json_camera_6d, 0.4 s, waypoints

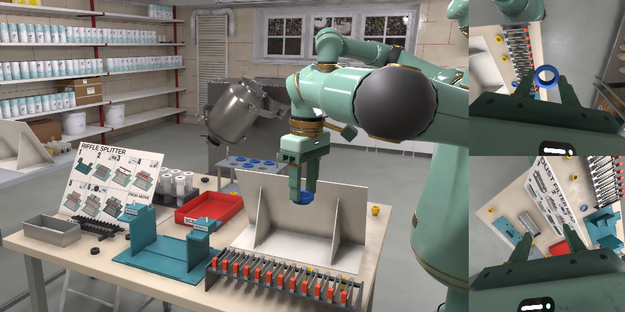R 277 -130 1228, 0 96 27, -69 19 -70, 62. L 141 72 816, -1 96 28, -68 20 -70, 48. Base. Camera 663, 1 -96 -27
{"right": {"position": [0.277, -0.130, 1.228], "rotation": [0.727, 0.186, -0.661, -0.686, 0.191, -0.702], "gripper": 0.062}, "left": {"position": [0.141, 0.072, 0.816], "rotation": [0.729, 0.194, -0.657, -0.685, 0.196, -0.702], "gripper": 0.048}, "base": [0.000, 0.000, 0.000]}

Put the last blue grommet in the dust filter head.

{"right": {"position": [0.277, -0.130, 1.228], "rotation": [0.727, 0.187, -0.660, -0.686, 0.190, -0.702], "gripper": 0.062}, "left": {"position": [0.140, 0.072, 0.816], "rotation": [0.728, 0.194, -0.657, -0.685, 0.195, -0.702], "gripper": 0.043}, "base": [0.000, 0.099, 0.229]}
